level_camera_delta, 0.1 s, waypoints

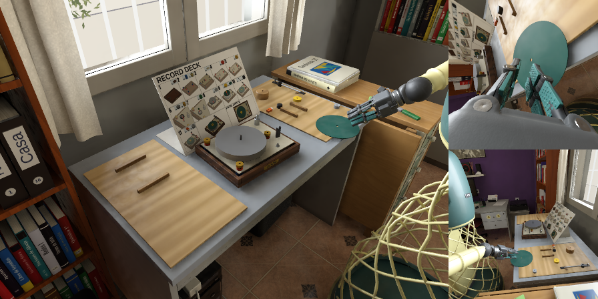R 502 665 1066, -78 60 17, 58 80 -13, 22. Base. Camera 734, -1 61 79, 100 1 0

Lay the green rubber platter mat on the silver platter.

R521506483506519518500 B500500500
